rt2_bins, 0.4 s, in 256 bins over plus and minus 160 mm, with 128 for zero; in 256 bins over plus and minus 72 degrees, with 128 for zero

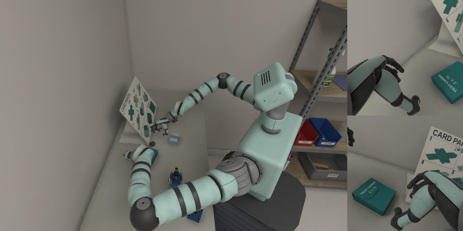R 542 46 138, -12 41 -90, 96 29 0, 33, tips 13 8 92, 13 70 92, 6 37 63. L 514 264 144, 11 -35 -93, -96 -29 0, 41, tips 12 -3 98, 13 -75 98, 5 -37 62. Base. Camera -22 689 958, 46 -64 -62, -80 -60 3

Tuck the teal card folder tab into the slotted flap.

0 127 128 129 128 128 128 151 128 128 128 128 128 128 128 128 128 128 128 129 128 128 128 128 128 128 128 128 128 128 128 128 128 128 128 128
